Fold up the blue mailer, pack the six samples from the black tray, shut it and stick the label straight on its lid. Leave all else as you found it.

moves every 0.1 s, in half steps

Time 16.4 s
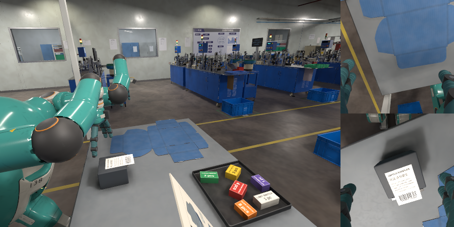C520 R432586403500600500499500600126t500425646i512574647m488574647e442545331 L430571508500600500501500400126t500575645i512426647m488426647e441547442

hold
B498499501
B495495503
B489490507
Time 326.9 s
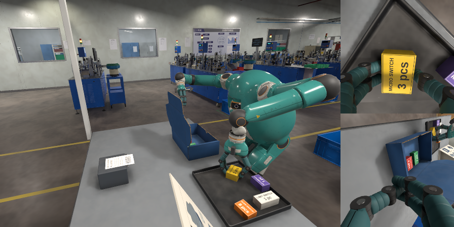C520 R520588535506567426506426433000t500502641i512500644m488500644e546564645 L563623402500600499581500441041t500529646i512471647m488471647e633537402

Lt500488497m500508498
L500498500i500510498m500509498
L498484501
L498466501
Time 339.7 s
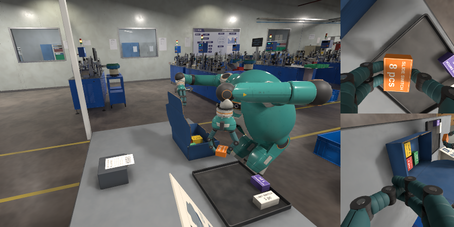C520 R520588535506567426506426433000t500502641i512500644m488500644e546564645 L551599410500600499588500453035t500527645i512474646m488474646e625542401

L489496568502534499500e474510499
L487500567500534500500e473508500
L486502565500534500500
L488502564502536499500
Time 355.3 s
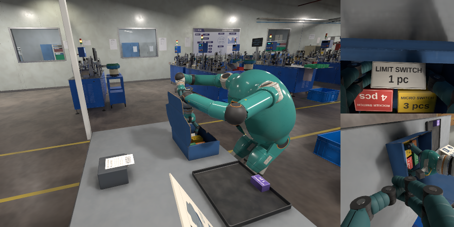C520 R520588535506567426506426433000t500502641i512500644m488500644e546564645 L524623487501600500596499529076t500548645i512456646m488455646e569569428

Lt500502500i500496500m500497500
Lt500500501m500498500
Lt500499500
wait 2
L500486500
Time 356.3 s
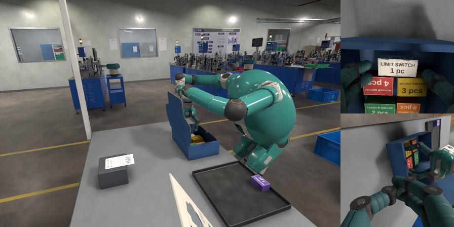C520 R520588535506567426506426433000t500502641i512500644m488500644e546564645 L524611487500600500596500529080t500549645i512452646m488453646e568564428

L516442471499506498500
L523460448499510498500
L531472427500512500500t500499500
L535484417500514500500
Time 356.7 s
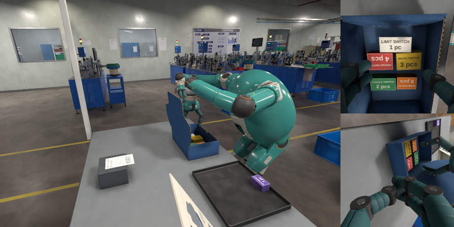C520 R520588535506567426506426434000t500502641i512500644m488500644e546564645 L529601477500600500597500523080t500549645i512452646m488453646e575558420

L536490418500518500500i500501500
L534494425500524500500e567480453
L533496431499532498500m500501500
L534500435499534498500t500499500
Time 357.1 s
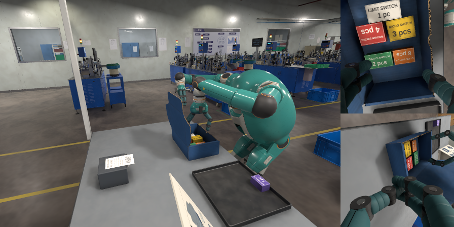C520 R520587535506567426506426434000t500502641i512500644m488500644e546564645 L536600460500600500600500505079t500549645i512453646m488453646e590555410

L533500438500534500500i500501500
L535498439500536500500t500496500i500504500m500503500
L537500440499536498500t500499500i500501500m500501500
L536500441500536500500t500497500i500503500m500503500
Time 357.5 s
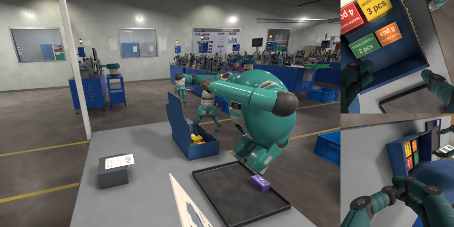C520 R520588535506567426506426434000t500502641i512500644m488500644e546564645 L544600447500600500598500478075t500546645i512455646m488454646e604551404

L536500441500534500500t500501500i500501500m500501500
L539498439500534500500t500501500i500499500m500500501
L541500437500536500500t500501500i500499500m500499500
L541502437500536500500t500499500m500499500
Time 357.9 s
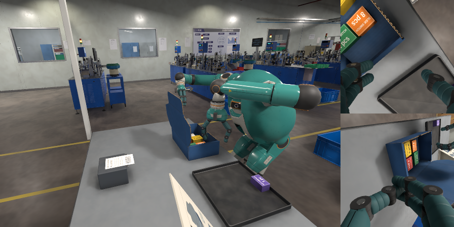C520 R520588535506567426506426434000t500502641i512500644m488500644e546564645 L552600433500600500589500454075t500547645i512455646m488455647e620544401

L542504439499536498500t500499500i500501500
L542506439499536498500m500501500
L543508438500534500500m500501500
L545510437500534500500t500499500
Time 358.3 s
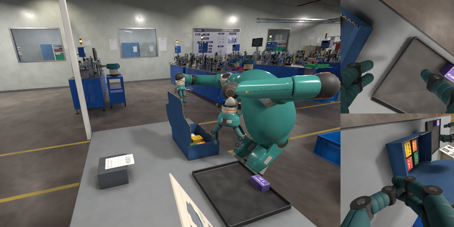C520 R520588535506567426506426434000t500502641i512500644m488500644e546564645 L561601420500600500573500432074t500546645i512455646m488455647e634535403

L545510437500536500500
L542512436500536500500t500496500i500504500m500503500e545474517
L542516436500534500500t500499500i500501500m500501500
L541520435500530500500m500501500
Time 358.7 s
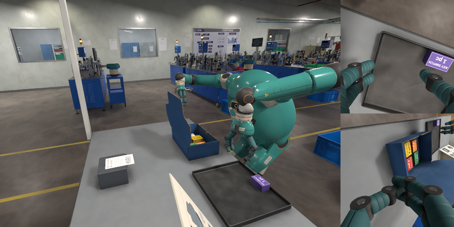C520 R520588535506567426506426433000t500502641i512500644m488500644e546564645 L571604406500600500553500415070t500544645i512457646m488456647e644528407

L544522432499526498500
L543526431497526500500
L540528433498524501500
L532524446500520500500
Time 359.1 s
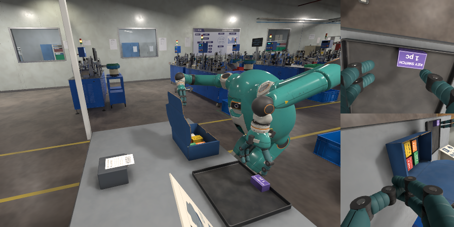C520 R520588535506567426506426434000t500502641i512500644m488500644e546564645 L580609392499600500536500407071t500544645i512457646m488456647e648525409

L524518465500514500500
L512510483
L504504495
hold
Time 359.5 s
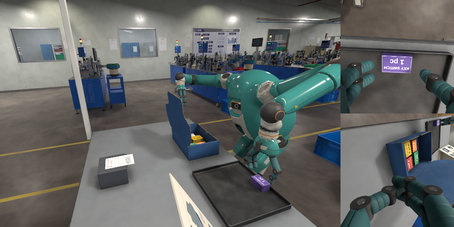C520 R520588535506567426506426433000t500502641i512500644m488500644e546564645 L583612387499600500531500405071t500544645i512457646m488456647e649525409

L500500500
L500500500
L498506501
L497514502t500499500i500501500
L495526504m500501500
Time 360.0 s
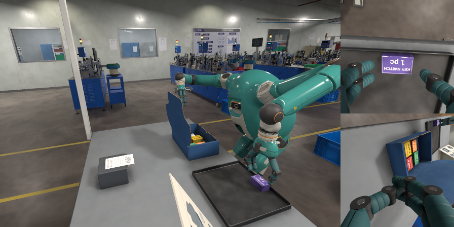C520 R520588535506567426506426433000t500502641i512500644m488500644e546564645 L583614387499600500531500405070t500544645i512457646m488456647e648525409

L494532502499502498500
L496534501
L498534501
L500526500
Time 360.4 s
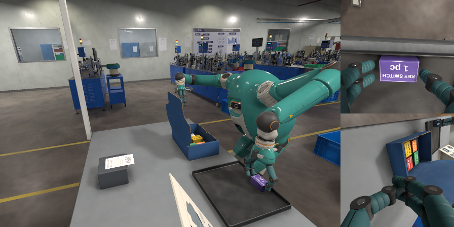C520 R520588535506567426506426433000t500502641i512500644m488500644e546564645 L582621387500600499530499405069t500544645i512457646m488457647e645528407

L500518500
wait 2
L500500500
hold
L500500500502500499500t500496500i500504500m500504500
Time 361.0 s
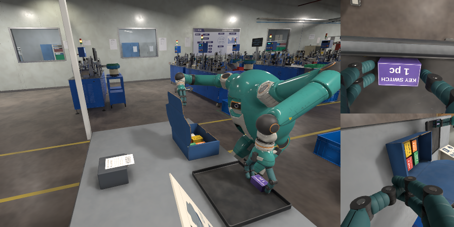C520 R520588535506567426506426433000t500502641i512500644m488500644e546564645 L582623387500600499530499405069t500544645i512457646m488457647e645528407

Lt500489500i500512500m500512500
L500500500t500497500i500503500m500502500
Lt500498500i500502500m500502500
Lm500505500
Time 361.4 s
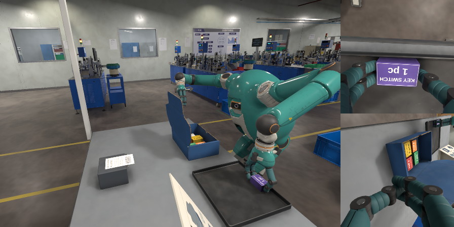C520 R520588535506567426506426433000t500502641i512500644m488500644e546564645 L582623387501600500530500405058t500538645i512463646m488462647e645528406

Lm500505500
Lm500505500
Lt500497500i500502500m500501500
Lt500492499i500505500m500504499
Lt500488498i500508499m500507498
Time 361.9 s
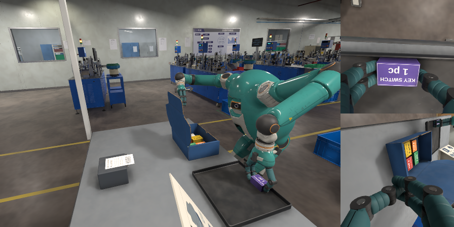C520 R520588535506567426506426433000t500502641i512500644m488500644e546564645 L582623387501600500530500405055t500537645i512465647m488465647e645528406

Li500508499m500509498
Lt500488498i500509499m500511498
hold
hold
L500484500
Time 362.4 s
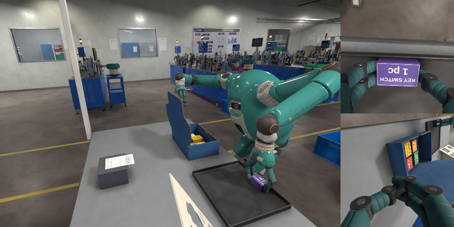C520 R520588535506567426506426433000t500502641i512500644m488500644e546564645 L582623387501600500530500405053t500536645i512465647m488466646e645528406

L501466502
L501452502500494500500
L500448503500488500500
L493456510500478500500
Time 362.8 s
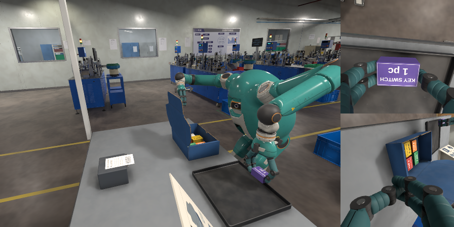C520 R520588535506567426506426433000t500502641i512500644m488500644e546564645 L582612388500600500536500407053t500536645i512465647m488466646e647526408

L487466520500470500500
L480474527500466500500
L474478532500466500500
L473482535500466500500
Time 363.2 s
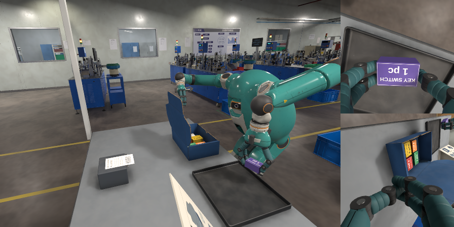C520 R520588535506567426506426433000t500502641i512500644m488500644e546564645 L577607394500600500558500418053t500536645i512465647m488466646e647525409

L473482538500466500500
L473482540500466500500
L471480542501466502500
L467480542501464502500
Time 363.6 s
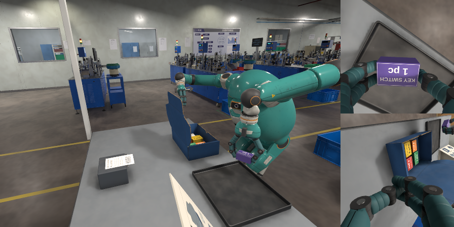C520 R520588535506567426506426433000t500502641i512500644m488500644e546564645 L571603402500600500577500436053t500536645i512465647m488466646e644526408

L463480545502464499500
L461482549502466499500
L460484550500466500500
L460486550500466500500
